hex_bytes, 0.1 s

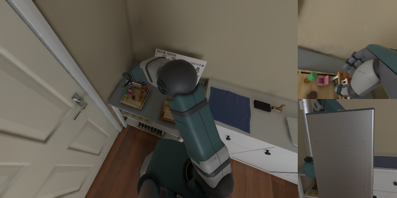R -145 667 518, 1 100 5, -57 -4 82, 38, tips 15 20 124, 24 73 125, 6 73 125. Base. Head 24 60. Camera 1653, 0 86 50, 100 0 0

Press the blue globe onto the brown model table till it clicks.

6BC7807E37DE7FA88C9B9800800800800800800800800800800800800800800
